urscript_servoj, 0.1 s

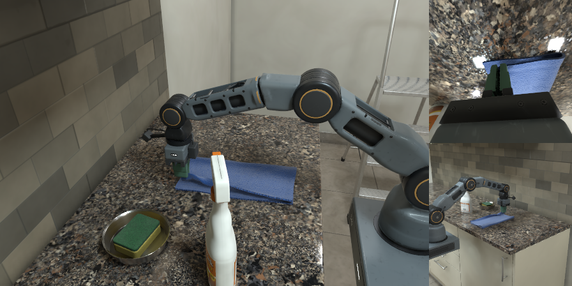R joints 2 51 58 0 71 -4, 656 -21 40, 0 0 -100, 3 -100 0, 4. Torso joints 481. Camera 371 699 602, 22 -83 -52, -97 -24 -2
servoj([0.0358, 0.8884, 1.0165, 0.0017, 1.2347, -0.0630])
rq_move(245)
set_torso([0.481])

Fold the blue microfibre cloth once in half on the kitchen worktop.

servoj([0.0350, 0.9036, 1.0236, 0.0017, 1.2098, -0.0644])
rq_move(252)
